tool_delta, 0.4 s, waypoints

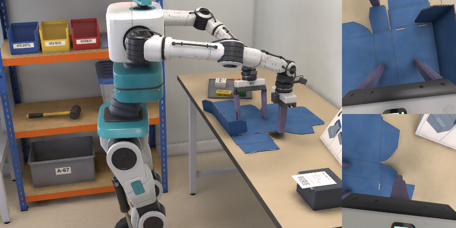R 425 812 1707, 0 100 -1, 22 -1 -98, 0. L 337 840 1899, 6 97 -25, -98 0 -22, 108. Base. Camera 857, -1 40 92, 100 2 0

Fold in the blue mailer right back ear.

R502471477521499500500 L496501511500500501501 B500500500
